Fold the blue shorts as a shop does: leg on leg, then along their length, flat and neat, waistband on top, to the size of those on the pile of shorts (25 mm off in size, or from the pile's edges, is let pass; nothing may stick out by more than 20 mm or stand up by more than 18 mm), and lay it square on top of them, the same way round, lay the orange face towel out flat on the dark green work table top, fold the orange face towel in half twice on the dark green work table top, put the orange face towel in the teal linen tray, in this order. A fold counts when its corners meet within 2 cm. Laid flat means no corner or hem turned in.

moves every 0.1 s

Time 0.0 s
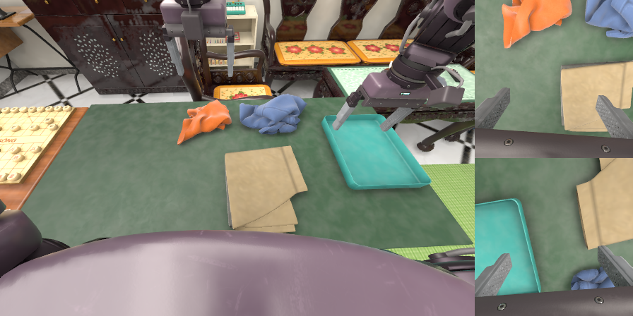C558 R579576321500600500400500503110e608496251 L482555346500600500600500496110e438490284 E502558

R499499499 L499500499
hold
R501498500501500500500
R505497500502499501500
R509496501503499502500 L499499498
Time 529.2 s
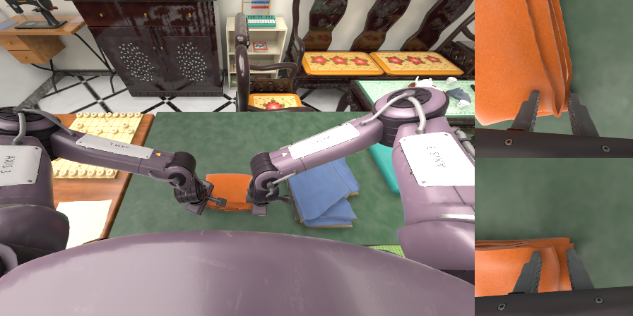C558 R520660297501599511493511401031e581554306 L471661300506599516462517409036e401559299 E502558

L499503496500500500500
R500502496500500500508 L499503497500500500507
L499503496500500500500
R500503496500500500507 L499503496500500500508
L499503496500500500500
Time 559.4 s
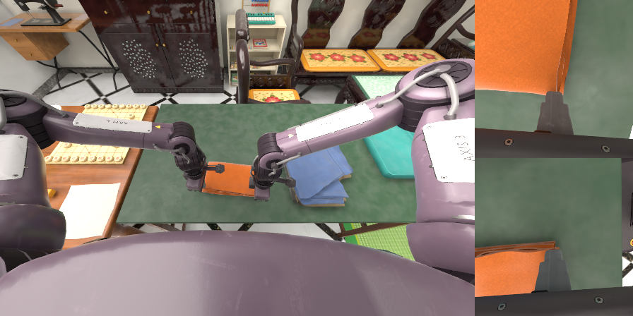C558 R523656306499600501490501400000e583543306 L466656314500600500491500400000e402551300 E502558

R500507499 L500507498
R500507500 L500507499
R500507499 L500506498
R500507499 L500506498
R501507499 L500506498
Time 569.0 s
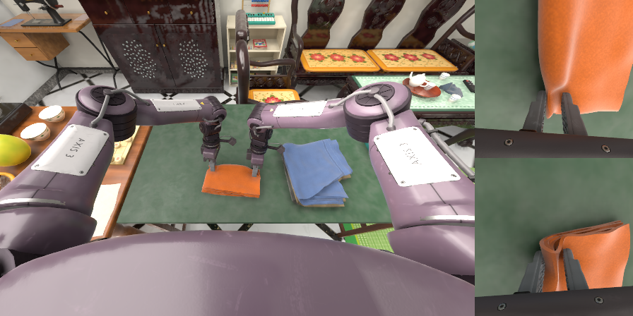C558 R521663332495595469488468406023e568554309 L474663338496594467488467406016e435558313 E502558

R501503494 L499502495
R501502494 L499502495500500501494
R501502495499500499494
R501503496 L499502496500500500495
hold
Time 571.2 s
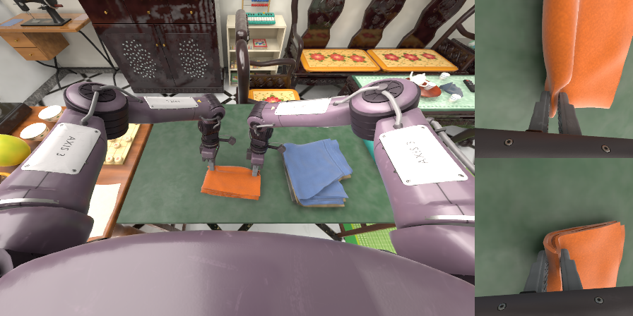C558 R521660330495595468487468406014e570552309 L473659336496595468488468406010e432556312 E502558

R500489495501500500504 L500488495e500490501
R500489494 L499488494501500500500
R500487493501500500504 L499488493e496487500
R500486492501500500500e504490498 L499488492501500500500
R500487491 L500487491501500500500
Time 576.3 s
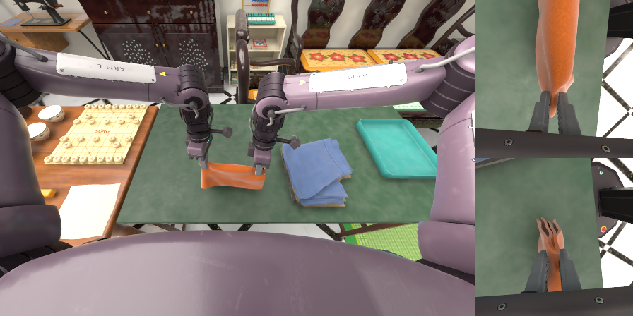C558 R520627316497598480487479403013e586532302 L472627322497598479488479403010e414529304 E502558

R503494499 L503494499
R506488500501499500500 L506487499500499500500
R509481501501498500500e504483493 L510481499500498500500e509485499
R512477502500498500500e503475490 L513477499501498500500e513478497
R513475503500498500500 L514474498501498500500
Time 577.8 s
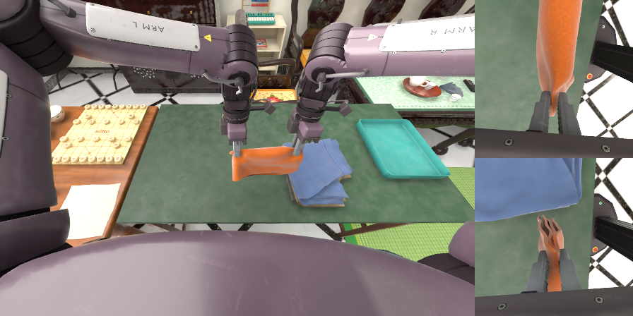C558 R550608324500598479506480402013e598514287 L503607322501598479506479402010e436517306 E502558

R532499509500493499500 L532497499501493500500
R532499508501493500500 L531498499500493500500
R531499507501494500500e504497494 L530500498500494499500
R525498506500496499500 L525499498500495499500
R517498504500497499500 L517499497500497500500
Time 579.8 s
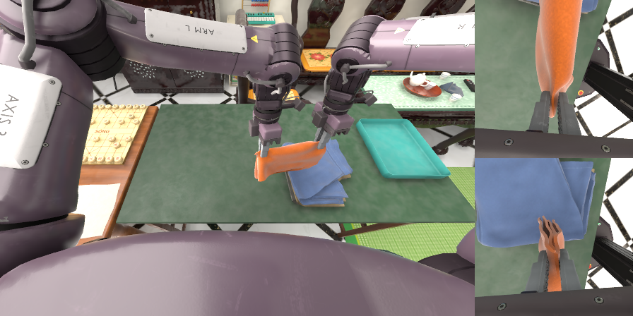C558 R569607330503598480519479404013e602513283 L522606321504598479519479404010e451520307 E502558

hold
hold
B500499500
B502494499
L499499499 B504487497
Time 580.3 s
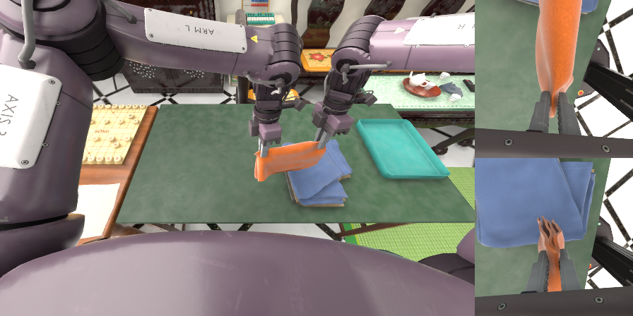C558 R569607330504598480519479404013e603513283 L522606321504598479519479404010e452520308 E502558

B507481496
B509475495
B511469493
B512463492
B514458491
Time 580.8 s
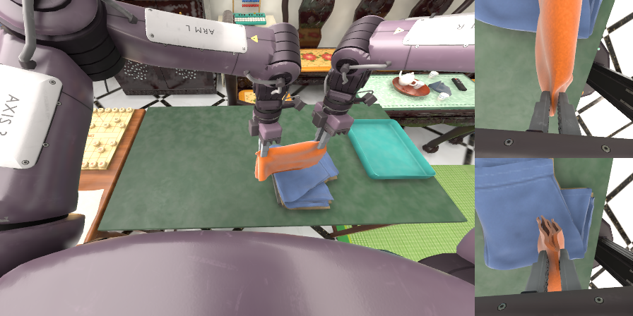C558 R569607330504598480519479404013e602513283 L522606321504598479519479404010e452520307 E502558

B515454490
B517450489
B518446489
B519443488
B519441487
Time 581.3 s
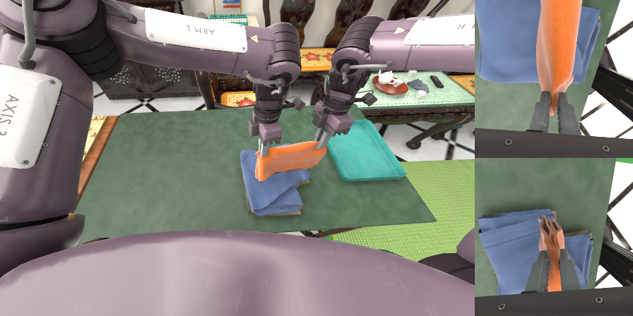C558 R569607330504598480519479404013e602513283 L522606321504598479519479404010e451519307 E502558

B520439487
B520439487
B520438487
B520439487
B520440488
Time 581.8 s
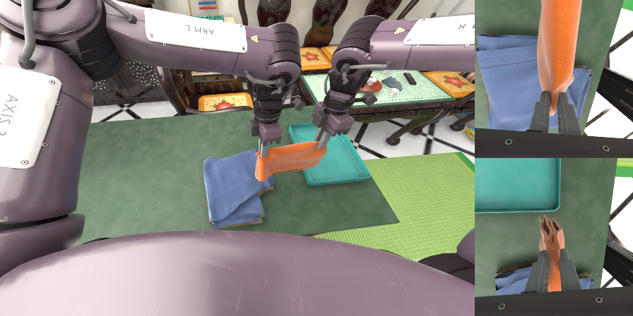C558 R569607330503598480519479404013e602513283 L522606321503598479519479404010e451519307 E502558

B519443488
B518445488
B517449489
B516452490
B515456491
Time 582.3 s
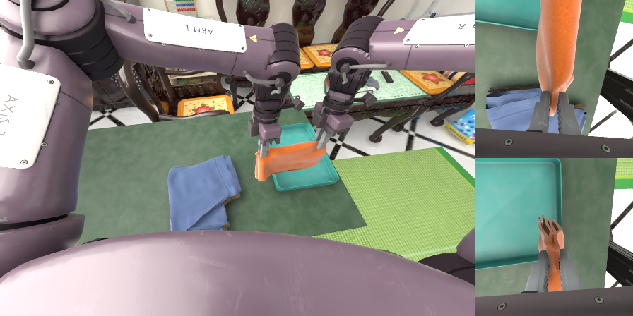C558 R568607330503598480519479404013e601513283 L521606321503598479519479404010e450519307 E502558

B513461492
B511467493
B509473494
B507479495
B505485497
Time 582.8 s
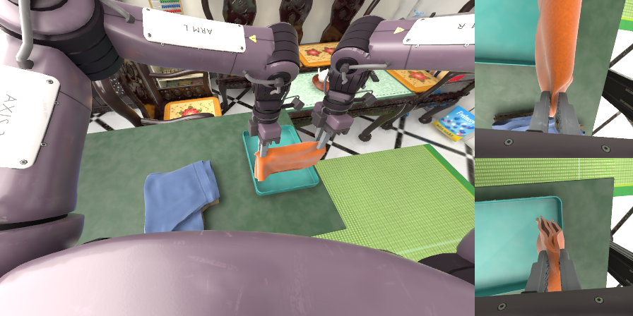C558 R568607330503598480519479404013e602512283 L521606321503598479519479404010e451519308 E502558

B503492498
hold
hold
hold
hold
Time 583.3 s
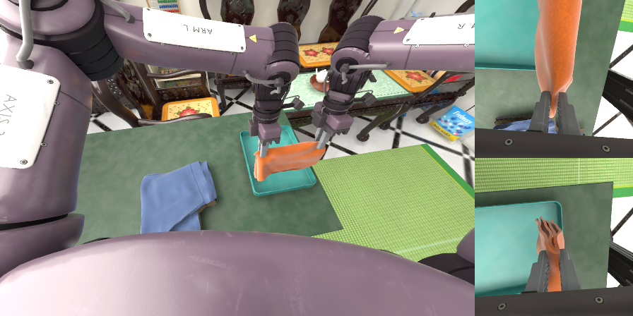C558 R569607330504598480519479404013e602512283 L521606321504598479519479404010e451519308 E502558

hold
hold
hold
hold
hold
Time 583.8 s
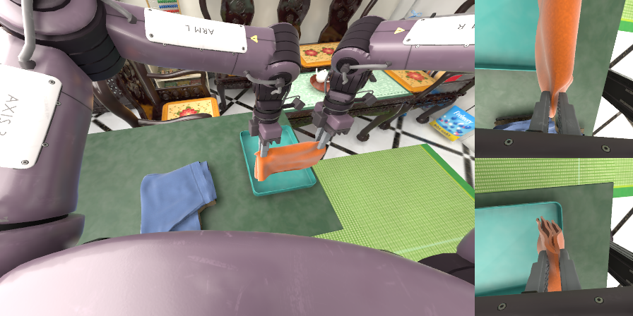C558 R569607330503598480519479404013e602513283 L521606321503598479519479404010e451520307 E502558

hold
hold
hold
hold
hold
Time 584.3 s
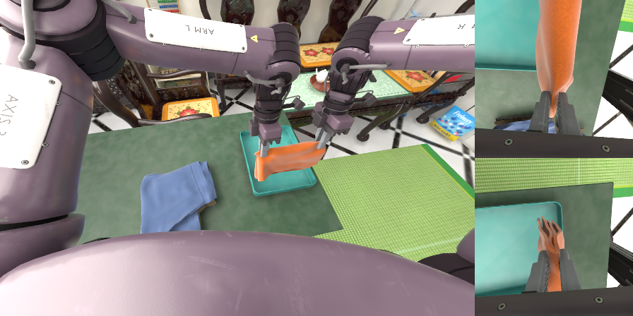C558 R569607330504598480519479404013e602513283 L522606321504598479519479404010e451520307 E502558

hold
hold
hold
hold
L499500499
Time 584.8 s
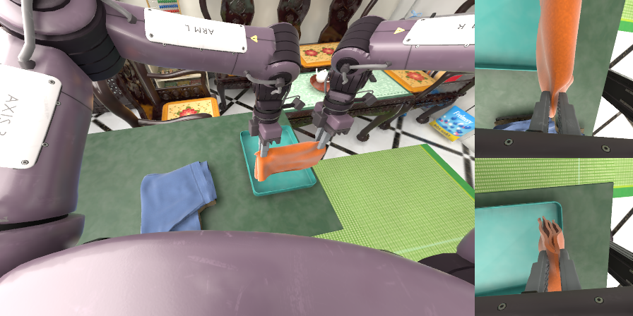C558 R569607330504598480519479404013e602513283 L522606321504598479519479404010e451520307 E502558

R499504499e498506503 L499504499e503506500
R499512499e498514503 L499512499e502513500
R499518499e498520502 L499519499e502520500
R499520499e498521502 L499520499e502522500
R499517499e498519502 L499516498e502519500
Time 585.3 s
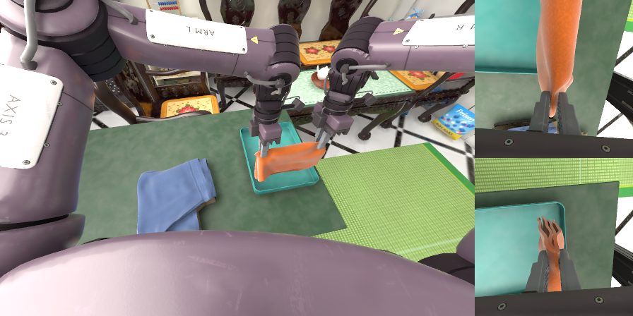C558 R569608330504598480519479404013e602513283 L522607321503598479519479404010e451520308 E502558

R499509499 L499509498
hold
R499499498
hold
hold
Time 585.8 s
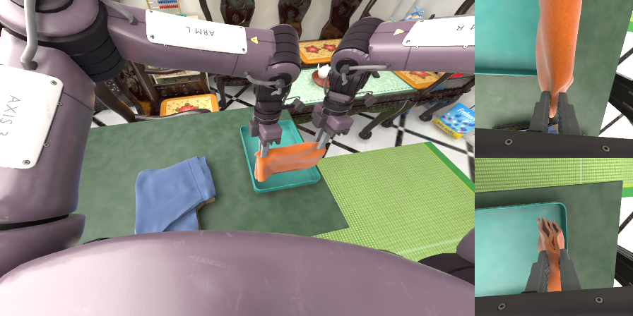C558 R569608330504598480519479404013e602513283 L522607321504598479519479404010e451520308 E502558

hold
R499499499
hold
hold
hold
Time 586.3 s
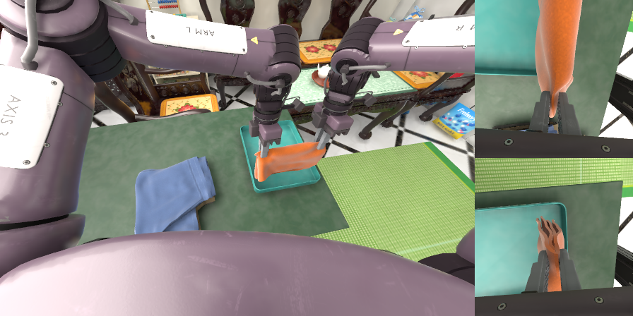C558 R569608330504598480519479404013e602513283 L522607321504598479519479404010e451520308 E502558

hold
R500501499 L500501499
R502503499 L502504499e506500498
R505506499 L504507499500501500500
R506507499500501500500 L505509499
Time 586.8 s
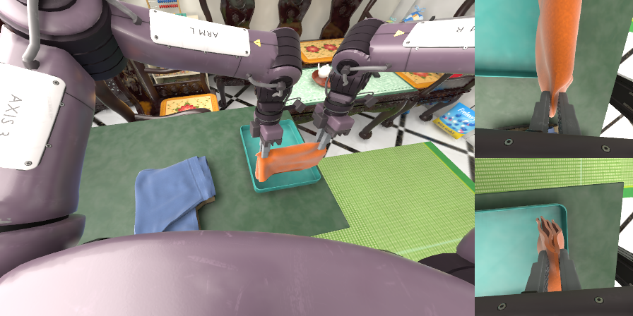C558 R570609330504598480519479404013e603513283 L523608321503598479519479404010e453519307 E502558

R506508499 L505510499501501499500
R505509500 L504510500
R503509500 L502510500500501499500
R502509499 L501510500
R501509499500501499500 L501509500
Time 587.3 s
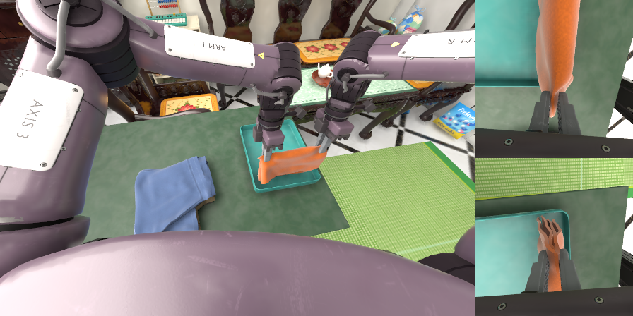C558 R573614330503598479518479404013e604516283 L525614322504598479517479404010e455523308 E502558

R499509500 L500509500
R498509502 L498509501
R498507503501500500500 L498508502501500500500
R498505505 L498506504
R498505506501500500500 L497505506501500500500
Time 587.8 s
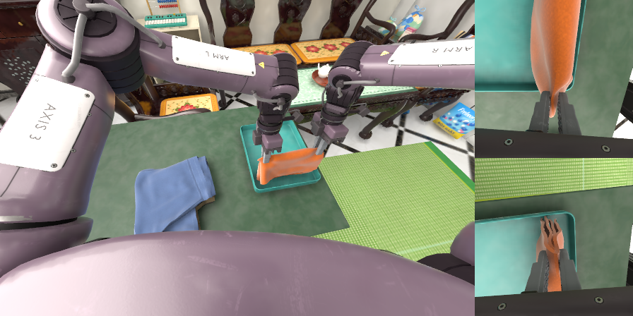C558 R573619332504598480517479404013e603518286 L525619323504598480518480404010e456526309 E502558

R497505506502500500500 L497505507
R497505506 L498505507501501500500
R498504507501500500500 L498504507502501500500
R498504507501500500500 L498504507502500500500
R497504507502500500500 L497505507502500500500
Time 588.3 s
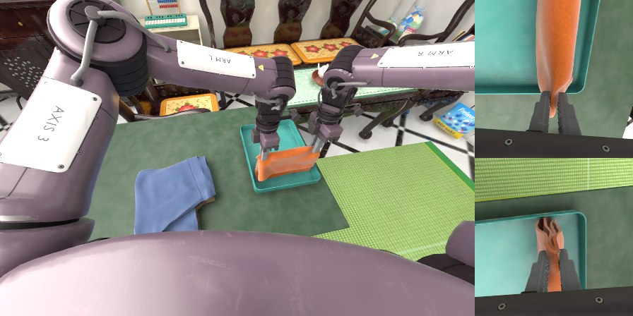C558 R572622336504598482518481403013e601520289 L525622328504598482517482403010e457527310 E502558

R497505508503500501500 L497506507503500501500
R497506508505500501500 L497506508505500501500
R498506509508500501500e509511499 L498506509507500501500
R497506509509500502500 L498506509509500501500
R498506508509500502500e510512496 L498506509509500501500
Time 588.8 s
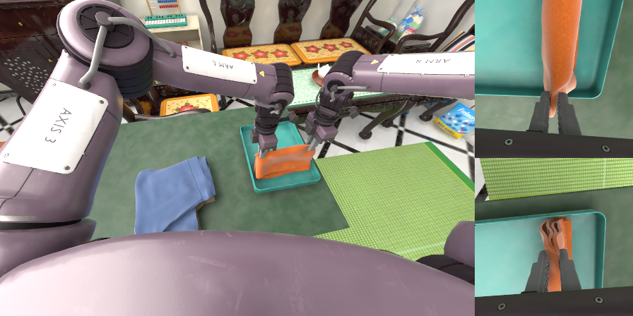C558 R571626341501600492518492402013e604525288 L524626333502600492518492402010e458528310 E502558

R498505507508500501500 L497505507507500501500e505499498
R497503505505500501500e505510500 L497503505505500501500
R498501503503500500500 L498501502
L499501500
L499500500501500500500
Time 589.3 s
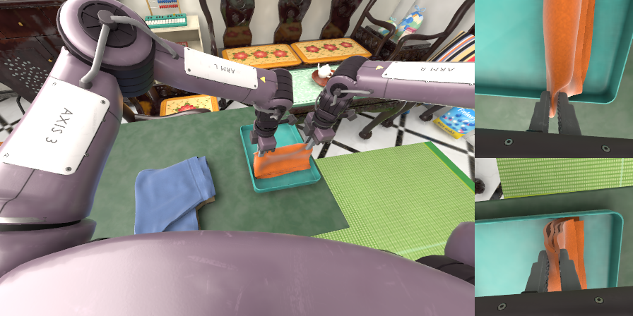C558 R570628344500600500518500402013e607528287 L523628336500600499518499402010e459527309 E502558

hold
hold
R498501501501500500500 L498500500502500500500
R498503504503500501500e501508502 L498503503503500500500
R497505507505500501500 L497506507504500501500
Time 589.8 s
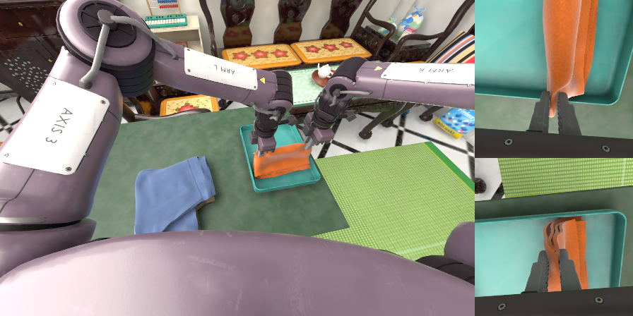C558 R570629345500600502518502402013e608529287 L523629337500600502518502402010e459527309 E502558

R497507508506500501500e504512501 L496508509506500501500
R496508509506500501500 L496508509507500501500
R496507509507500501500 L496508509507500501500
R497507509507500501500 L496508509506500501500
R497507508506500501504 L497508508506500501500
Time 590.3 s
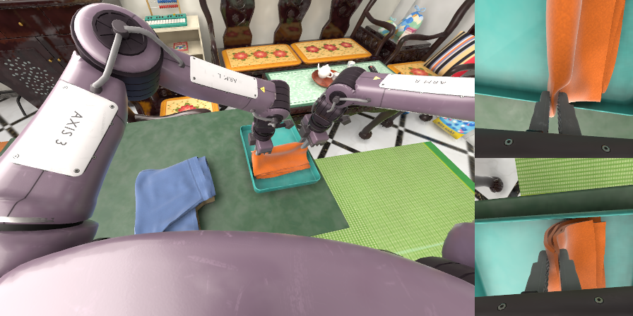C558 R569634351498599513518513403013e610534286 L521634342498599513518513402010e461529309 E502558

R497508508506500501500 L497508508506500501500
R497508508506500501500 L497508509506500501500
R497509508505500501500 L497508509505500501500
R498509508505500501500 L497508507505500500500
R497508508505500501500 L497509507505500500500
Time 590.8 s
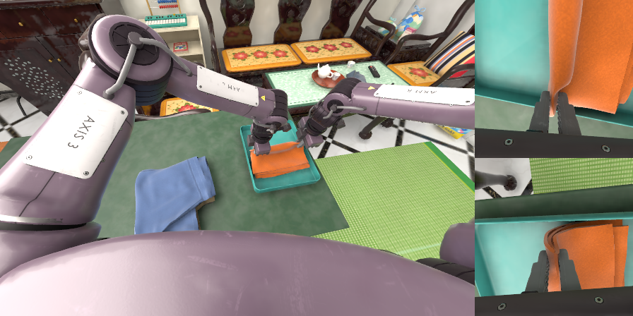C558 R567639356496597522518523404012e610537287 L520639347496597522517523404009e463532310 E502558

R497509508505500501500e500511502 L497509508505500501500e503512502
R497509507505500501500 L497509507505500501500
R498508506505500501500e502513500 L497509506505500501500
R498507505504500500500 L497508506504500501500
R498507505503500500500 L498507505503500500500e502512502
